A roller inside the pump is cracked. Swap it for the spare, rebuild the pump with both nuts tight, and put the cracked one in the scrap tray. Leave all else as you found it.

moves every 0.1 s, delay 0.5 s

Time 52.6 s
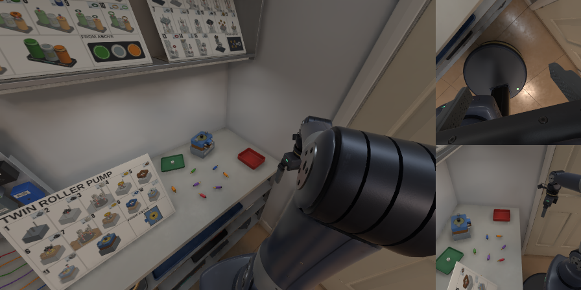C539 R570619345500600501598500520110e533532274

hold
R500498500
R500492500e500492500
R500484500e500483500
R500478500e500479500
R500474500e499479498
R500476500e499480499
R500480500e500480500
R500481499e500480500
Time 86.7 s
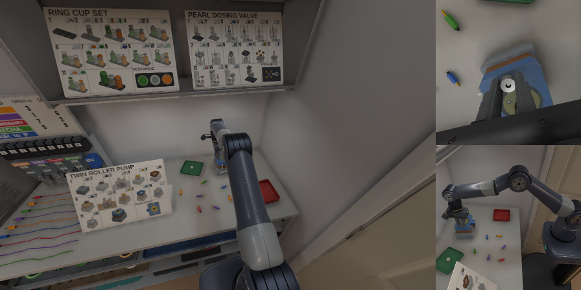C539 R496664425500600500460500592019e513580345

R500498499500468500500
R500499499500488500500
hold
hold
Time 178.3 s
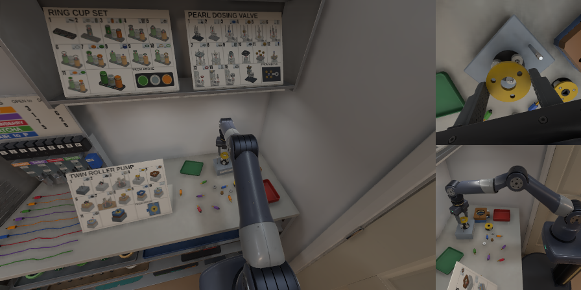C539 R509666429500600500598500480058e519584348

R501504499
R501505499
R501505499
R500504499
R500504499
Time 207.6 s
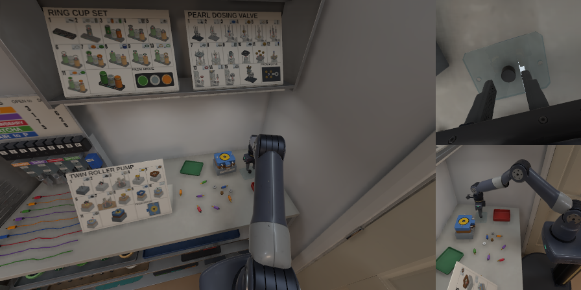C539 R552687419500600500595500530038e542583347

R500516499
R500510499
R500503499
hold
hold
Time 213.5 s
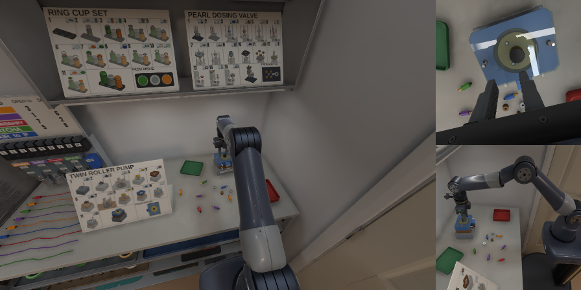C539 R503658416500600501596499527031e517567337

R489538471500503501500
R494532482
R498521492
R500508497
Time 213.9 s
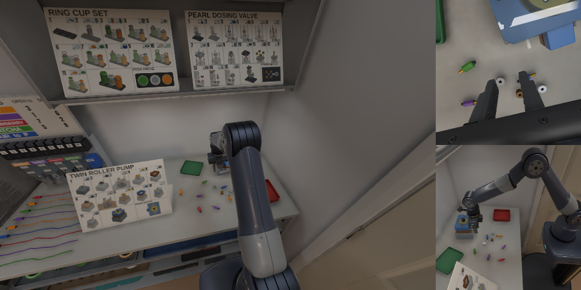C539 R495674397501600500597499523031e512562332

hold
hold
hold
R500507500500500500497
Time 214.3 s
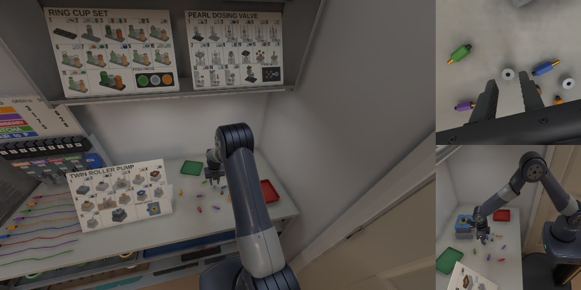C539 R492688388500600500598500520031e509565334

R500515500
R501516500
R501513499
R501508499
hold
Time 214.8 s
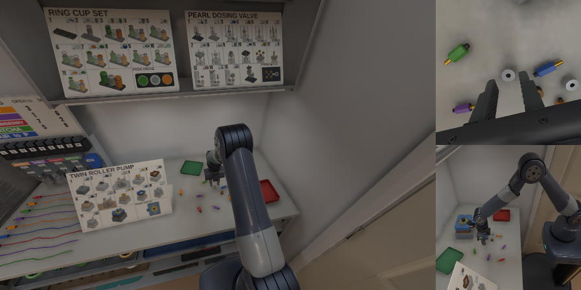C539 R492689388500600500598500520031e509566335

hold
hold
R501499499500500500485
hold
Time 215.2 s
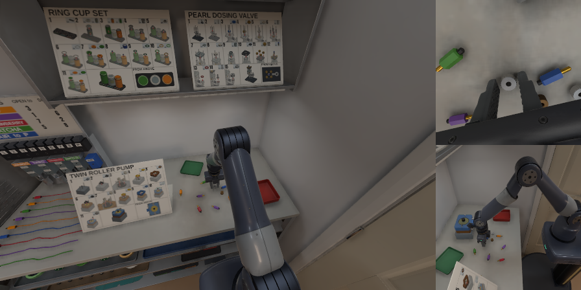C539 R492695388500600500598500520028e508570337

hold
hold
hold
R500499499500500500492
R500490499
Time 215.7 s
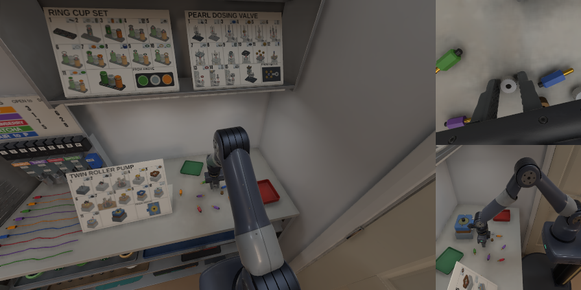C539 R492696388500600500598500520023e508570337

R501473499
R502462503500489500500
R502459510500471500500
R502462516499457500500
R503469518499451500500
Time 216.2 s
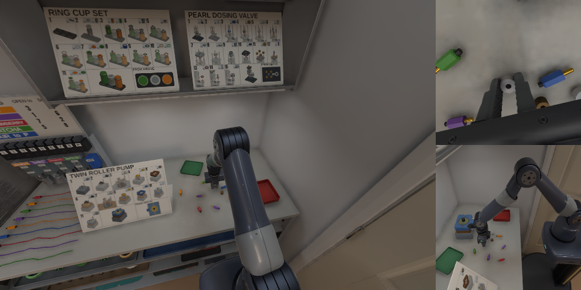C539 R492694388500600500598500520019e508569337

R503475519500449500500
R503476520500447501500
R503477519500447501500
R503477520500447500500
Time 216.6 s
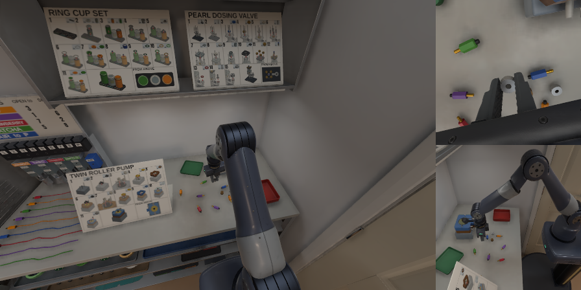C539 R492677392500600500583500556019e510562331

R503478520500447500500
R503481520500448500500
R503483522500448500500
R503486524500448501500
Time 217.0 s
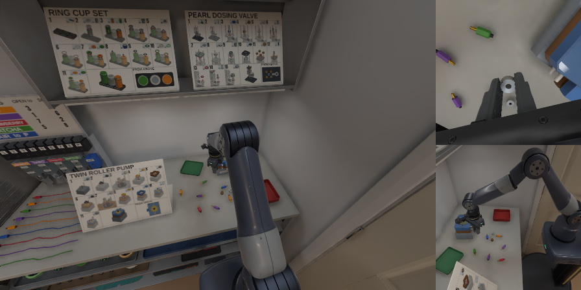C539 R494667401500600500518500598019e512562332

R504491526500447501500
R504496527500448500500
R503504524500457500500
R502512517500470500500
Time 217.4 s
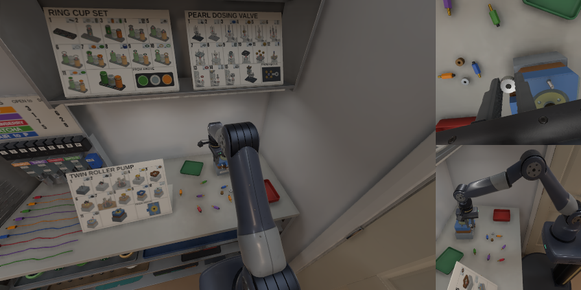C539 R495658411500600500442500581019e513565335

R502513508500483501500
R501506502501493501500
R501500500501498500500
hold
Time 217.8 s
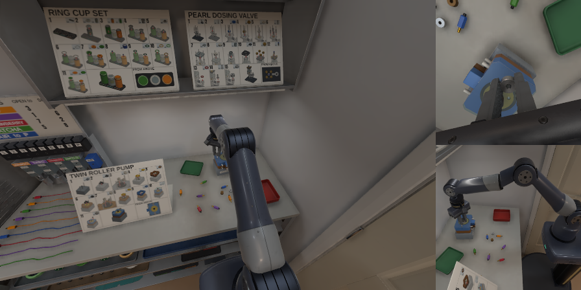C539 R496657422500600500402501520019e513575342

hold
R500501499
R500502498
R501504499
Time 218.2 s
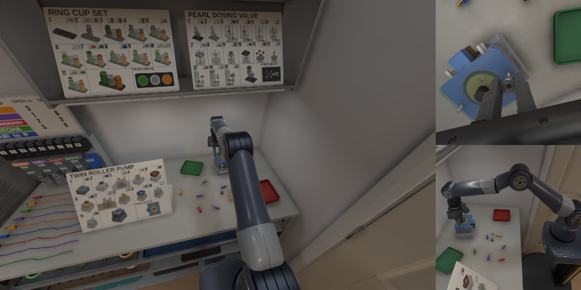C539 R496660425500600500400500504019e513579344

R501504499
R501504499
R500503499
R500504499
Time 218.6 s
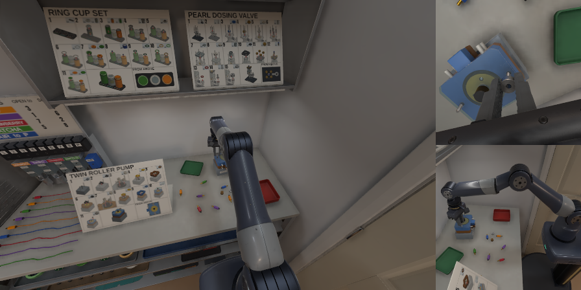C539 R496661424500600500400500504019e513579344

R501504499
R501503499
R501503499
R500503499
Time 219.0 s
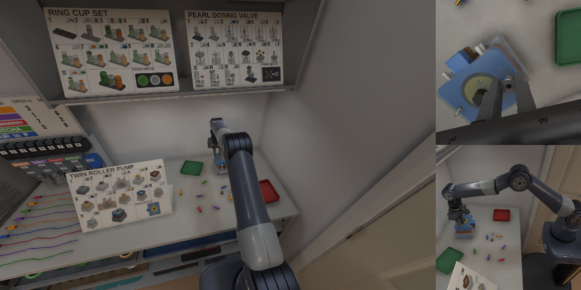C539 R496663425500600500400500504019e513580345

hold
hold
R500501499500525500500
R500501499500550500500
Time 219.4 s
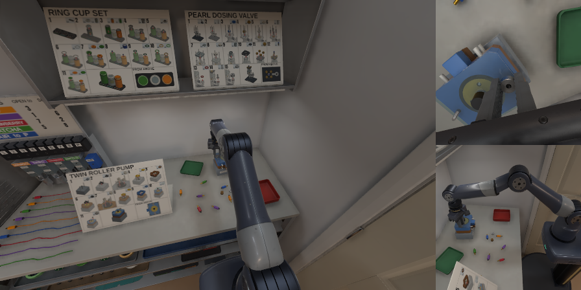C539 R496665425500600500400500504019e513580345

R500501499500558500500
R501501499500559500500
R501501499500558499500
R501501499500559499500
R501501499501559499500
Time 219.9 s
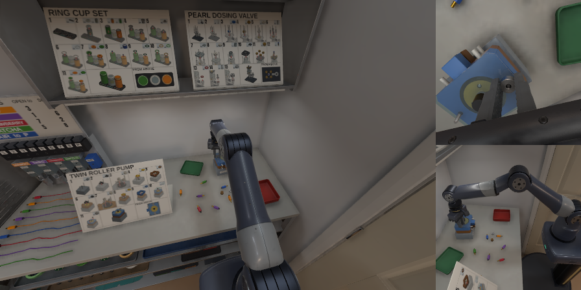C539 R496665425500600500404500529019e513581345

R501501499501559500500
R501501499500559500500
R501501498500560500500
R501501498500560499500
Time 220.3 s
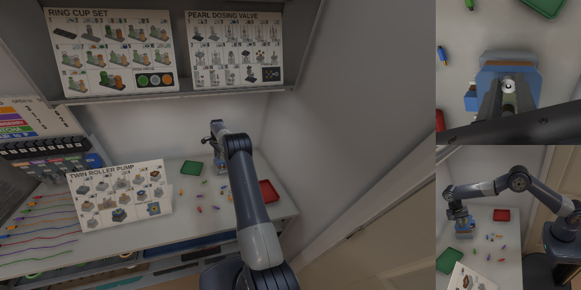C539 R496665425500600500462500593019e513581345

R501501498500559499500
R501501498500559500500
R500501498500559500500
R500501498500560500500
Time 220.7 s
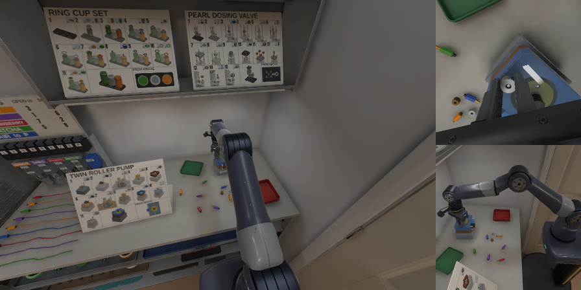C539 R496665425500600500548500588019e513580345

R500501498500559500500
R500501498500559500500
R500501498500559500500
R500501498500560499504
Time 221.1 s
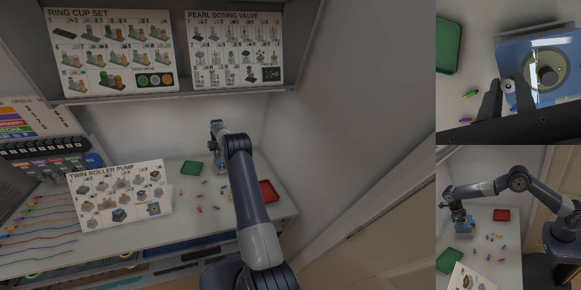C539 R496665425500600500598500517019e513581345

R500501498500560499500
R500500498500559500500
R500500498500558500500
R500500499500559500500
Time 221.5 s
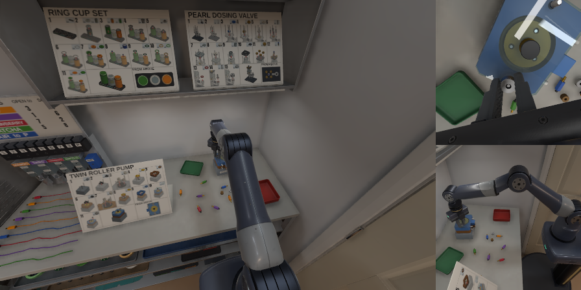C539 R496665425500600500576500435019e513581345

R500500499501559500500
R500500499501559499500
R500500499500555499500
R500500499500533500500
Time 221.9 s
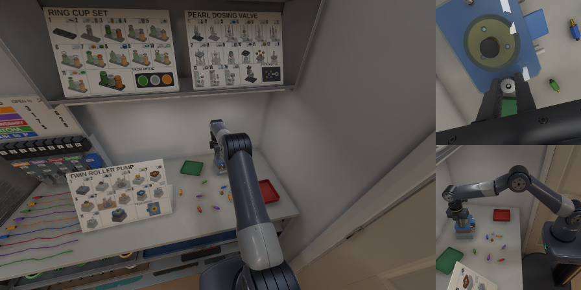C539 R496665425500600500496500400019e513581345

R500500499501511500500
hold
R500500499500500500500
R500500499500496500510
